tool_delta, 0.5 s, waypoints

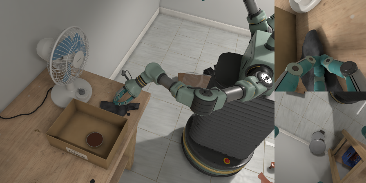R 343 586 1257, 0 100 0, -38 0 -93, 142, tips 0 -82 147, 71 41 147, -71 41 147. L -51 909 721, -72 65 -25, 3 38 92, 0, tips 0 7 148, 3 -3 148, -7 -6 148. Camera 939, 4 75 65, 100 -6 0

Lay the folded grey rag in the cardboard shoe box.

R501500499500500500500 L570431435502499498506t500486492i484510489m517511489
